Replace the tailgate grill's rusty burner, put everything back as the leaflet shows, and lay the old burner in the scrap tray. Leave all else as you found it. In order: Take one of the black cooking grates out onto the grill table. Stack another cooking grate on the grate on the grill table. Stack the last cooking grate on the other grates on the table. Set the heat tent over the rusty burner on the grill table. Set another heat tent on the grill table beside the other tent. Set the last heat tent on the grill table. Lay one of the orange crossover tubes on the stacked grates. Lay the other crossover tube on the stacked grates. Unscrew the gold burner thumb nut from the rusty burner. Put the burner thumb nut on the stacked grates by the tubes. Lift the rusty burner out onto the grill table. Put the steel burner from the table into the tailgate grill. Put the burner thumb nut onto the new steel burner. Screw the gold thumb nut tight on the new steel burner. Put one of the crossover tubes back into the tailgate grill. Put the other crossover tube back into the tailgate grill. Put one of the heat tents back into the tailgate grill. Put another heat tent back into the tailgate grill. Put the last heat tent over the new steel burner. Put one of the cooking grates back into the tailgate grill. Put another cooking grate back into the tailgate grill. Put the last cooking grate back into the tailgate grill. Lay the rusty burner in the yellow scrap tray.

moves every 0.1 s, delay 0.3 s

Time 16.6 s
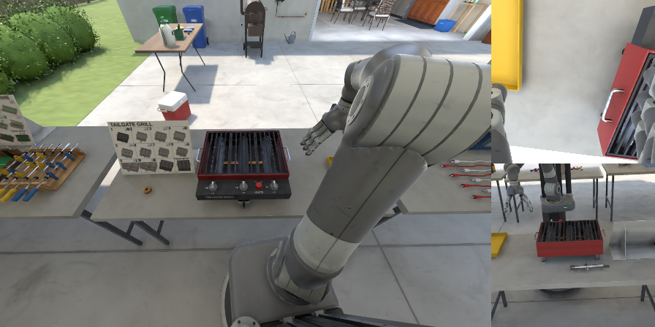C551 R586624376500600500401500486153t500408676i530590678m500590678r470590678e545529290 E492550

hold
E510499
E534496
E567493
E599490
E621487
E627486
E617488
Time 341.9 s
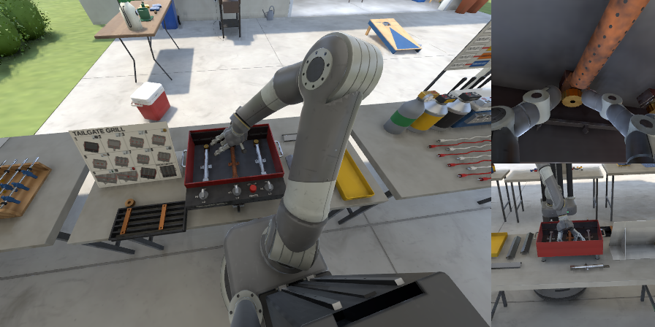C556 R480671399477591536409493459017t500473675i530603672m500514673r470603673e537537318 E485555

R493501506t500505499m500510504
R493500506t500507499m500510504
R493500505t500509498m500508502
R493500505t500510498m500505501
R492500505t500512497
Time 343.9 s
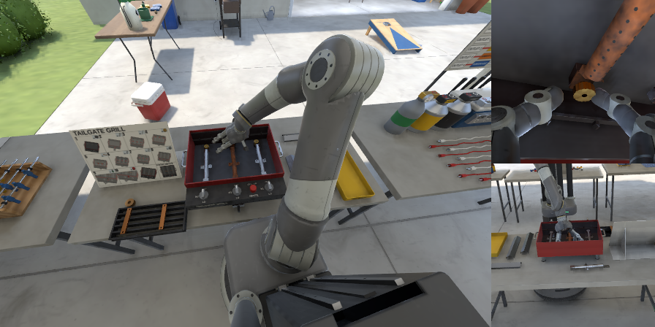C556 R483671404477590536409493459034t500475674i530603672m500532679r470603673e541539322 E485555

R507501497m500481494
Rm500479493
Rm500478493
Rm500477492
Rm500476492
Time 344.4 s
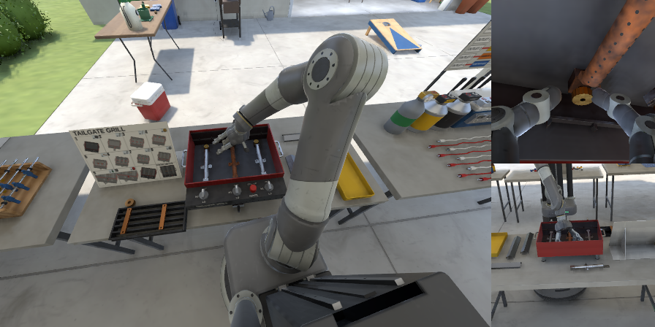C556 R484671402476590536409493459035t500474675i530603672m500532679r470603673e541538321 E485555

Rm500475491
Rm500474491
R505500502t500499501i500522485m500487497r500521484
R498500501t500502500i500519487m500490498r500519486
R491500501t500507498i500509494m500485495r500510493
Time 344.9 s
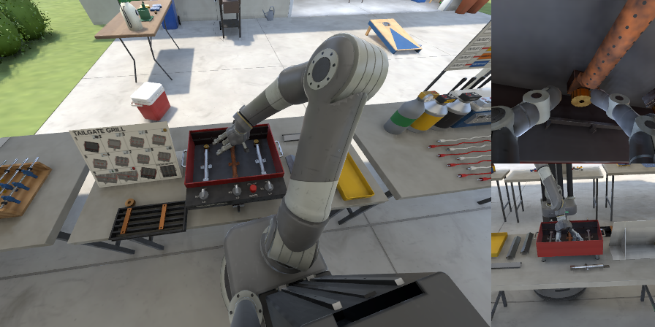C556 R484671402476590535409492459033t500474675i530603672m500530678r470603673e541539321 E485555

R491500501t500518494i500499501m500471489r500496503
Rt500528488i500497502m500459479r500492506
Rt500529485i500497502m500458476r500492506
R500499501t500531485i500495504m500456475r500492505
R499498501500495500500i500492505r500492505
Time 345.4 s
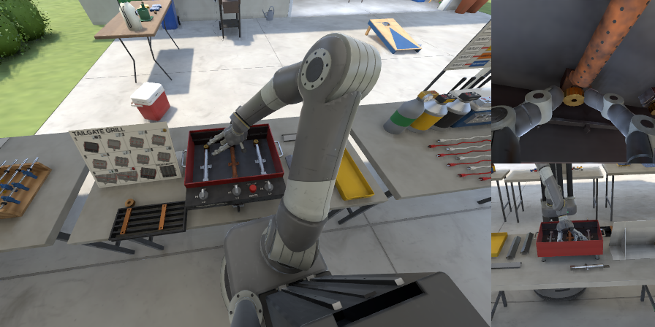C556 R481672402477591535409493459020t500478674i530615665m500520675r470616664e538538321 E485555

R499497501500491500500i500492505r500492505
R499496501500489501500r500492505
R499496501501489501500i500494503r500492504
R499496501501493500500i500494503
hold
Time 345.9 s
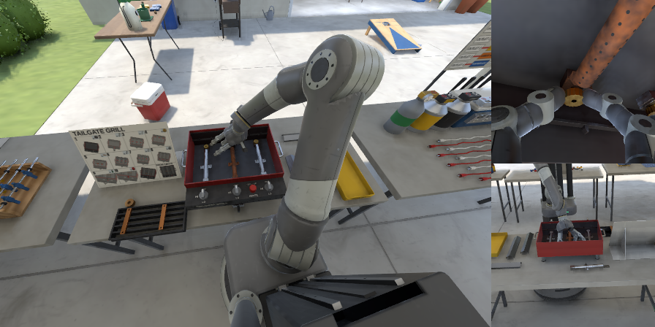C556 R481672401474591533413493452018t500479674i530606671m500520676r470605672e545541323 E485555

Ri500494503r500496502
hold
R498496501500499501500
R499496501500496501500i500497501
R499495501501492500500e518508504
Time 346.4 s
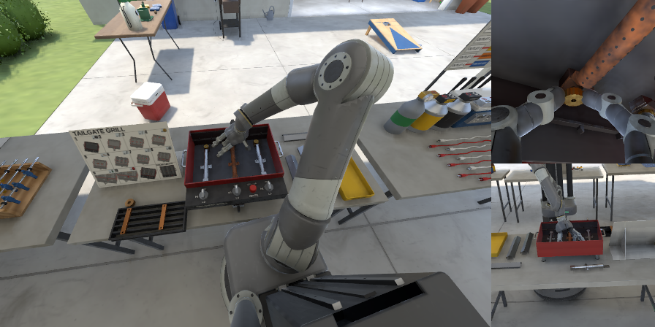C556 R481672401472591531417493445018t500479674i530599675m500520676r470596676e548542324 E485555

R499495501501491500500
R499494501501491501500
hold
hold
hold
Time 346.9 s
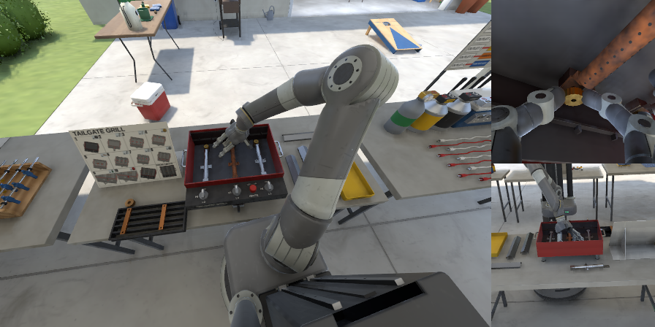C556 R481672401469591527423493436018t500479674i530595676m500520676r470594677e556546326 E485555

R498496500t500516494m500476490
R498498500t500501500m500499500
R497499499500507500500t500499500m500501500
R497500499500515500500
R497500499500518500500t500500499m500500499
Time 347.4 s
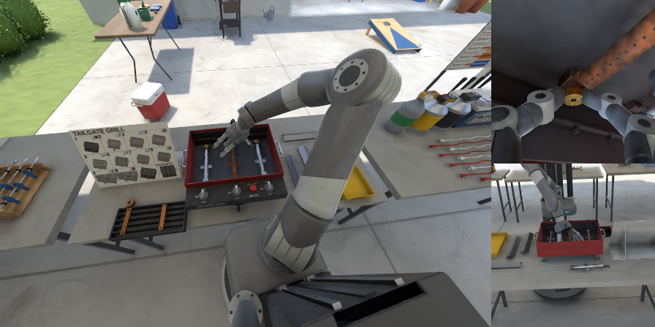C556 R481672402467591527425493434019t500478674i530595676m500520676r470594677e557547326 E485555

R497499498500518500500t500500499m500501499
R497499491500517499500m500501500
R495499484500515499500
R490498490501509500500
R487499500t500503499
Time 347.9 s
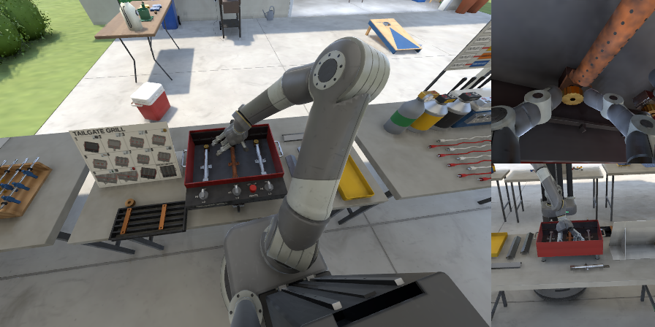C556 R480672401476591535410492457024t500475675i530595676m500522676r470594677e538538320 E485555

R490499505t500506498m500499500
R493499507t500508498
R493499507t500510498
R492499506t500512497
R491499504t500514497
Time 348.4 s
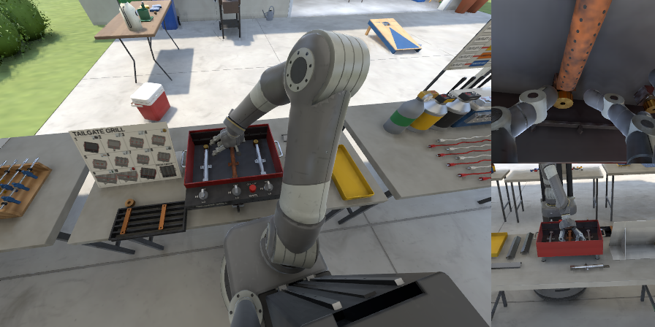C556 R478671399481591537405493469031t500469675i530595676m500523676r470594677e531536318 E485555

R490499503t500515496
R490499503t500517496
R490500502t500519495
R489500501t500520494
R489500499t500520494
